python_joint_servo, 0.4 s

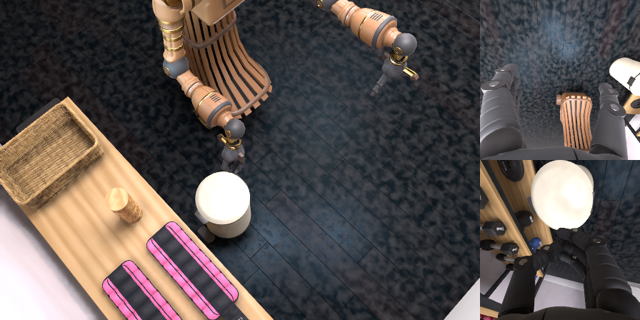R joints 0 13 88 -6 -78 -87, 482 -403 589, 17 -32 -93, 6 95 -32, 0, tips 0 -5 142, 23 5 145, 0 11 147, -23 5 145. L joints 48 0 54 0 -102 90, 699 237 789, 0 0 -100, 0 -100 0, 126, tips 0 76 145, 23 -74 147, 0 -74 147, -23 -74 147. Torso joints 686. Camera 1012 -746 2325, -29 21 -93, 69 73 -4
right.servo_j([0.004, 0.229, 1.531, -0.102, -1.366, -1.510])
right.gripper.move(0.000)
right.move_thumb(0.000, -0.005, 0.142)
right.move_index(0.023, 0.005, 0.145)
right.move_middle(0.000, 0.011, 0.147)
right.move_ring(-0.023, 0.005, 0.145)
left.servo_j([0.841, 0.000, 0.939, -0.001, -1.781, 1.570])
left.gripper.move(0.126)
left.move_thumb(0.000, 0.076, 0.145)
left.move_index(0.023, -0.074, 0.147)
left.move_middle(0.000, -0.074, 0.147)
left.move_ring(-0.023, -0.074, 0.147)
torso.move(0.686)

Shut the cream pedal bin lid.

right.servo_j([-0.044, 0.292, 1.729, 0.032, -1.500, -1.511])
right.gripper.move(0.025)
right.move_thumb(0.000, -0.021, 0.145)
right.move_index(0.023, 0.020, 0.147)
right.move_middle(0.000, 0.019, 0.147)
right.move_ring(-0.023, 0.019, 0.147)
left.servo_j([0.840, 0.002, 0.942, 0.001, -1.782, 1.571])
